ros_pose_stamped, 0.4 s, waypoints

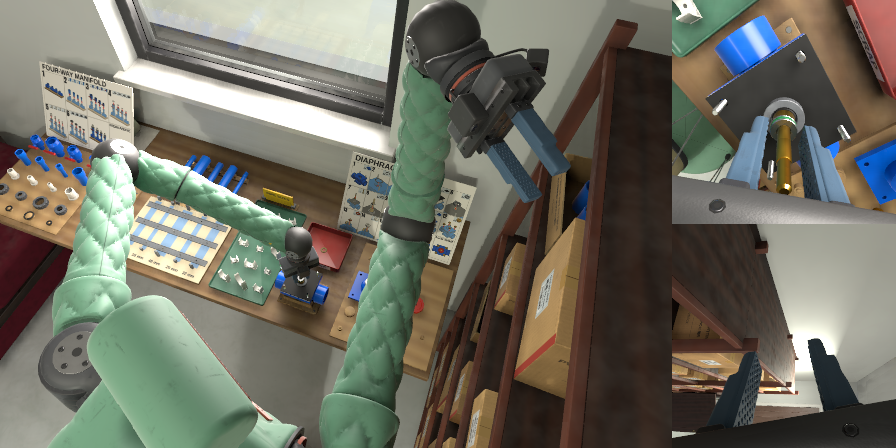R 423 -305 1091, -63 -76 -13, 4 -19 98, 40. L 617 141 125, 0 0 -100, 77 -64 0, 28. Base. Camera 46 -250 1482, 49 23 -84, 44 -90 1
right_pose: {position: {x: 0.4230, y: -0.3052, z: 1.0907}, orientation: {x: 0.724, y: -0.200, z: -0.271, w: 0.602}}
right_gripper: {position: 0.0405}
left_pose: {position: {x: 0.6173, y: 0.1408, z: 0.1247}, orientation: {x: 0.906, y: 0.423, z: -0.001, w: 0.002}}
left_gripper: {position: 0.0275}
base: {forward: 0.0000, left: 0.0000, turn_left: 0.000}

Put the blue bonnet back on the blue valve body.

right_pose: {position: {x: 0.4228, y: -0.3052, z: 1.0908}, orientation: {x: 0.724, y: -0.200, z: -0.271, w: 0.602}}
left_pose: {position: {x: 0.6166, y: 0.1404, z: 0.1494}, orientation: {x: 0.906, y: 0.423, z: 0.000, w: 0.002}}
left_gripper: {position: 0.0276}
